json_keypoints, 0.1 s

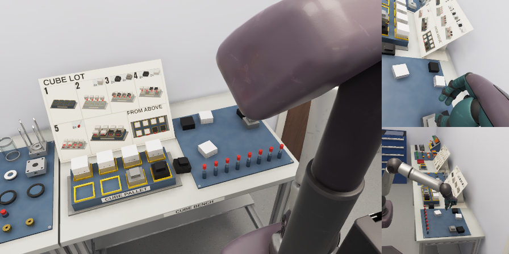R 565 -128 1014, -2 -1 -100, 65 76 -2, 22, tips 15 28 125, 23 65 125, 6 65 125, -10 40 66, -21 40 59. Base. Camera -199 336 1602, 72 -22 -65, -31 -95 -2
{"arm": {"points": [567.6, -127.6, 1133.5, 551.4, -144.2, 1013.9, 578.5, -112.7, 1013.1], "thumb": [15.3, 28.4, 124.7], "index": [23.4, 65.0, 125.4], "middle": [6.1, 65.1, 125.3], "ring": [-9.6, 40.4, 65.8], "little": [-21.4, 39.5, 59.2]}, "base": [0.0, 0.0, 0.000]}

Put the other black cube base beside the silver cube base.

{"arm": {"points": [566.8, -82.1, 1118.7, 535.2, -103.7, 1002.2, 574.1, -73.0, 996.6], "thumb": [15.3, 23.8, 124.7], "index": [23.4, 69.9, 125.4], "middle": [6.1, 70.0, 125.3], "ring": [-9.6, 40.5, 65.2], "little": [-21.2, 39.6, 58.5]}, "base": [-0.1, -0.2, 0.000]}
